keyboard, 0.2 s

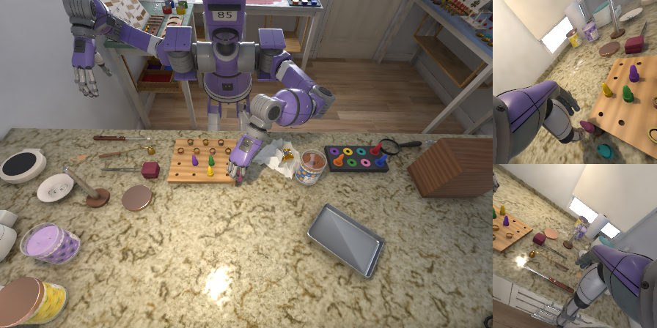R -491 487 680, 0 100 0, -7 0 -100, 96, tips 15 -12 123, 21 106 124, 4 106 125, -13 107 122. L 1 613 413, 0 100 0, 57 0 82, 34, tips 15 -22 124, 24 -71 125, 7 -71 126, -10 -40 66. Base. Camera 694, 3 82 58, 100 -4 0

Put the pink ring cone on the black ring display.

L> a1 f17 w2 x10 thumb 0 -4 0 index 0 4 0 middle 0 5 0
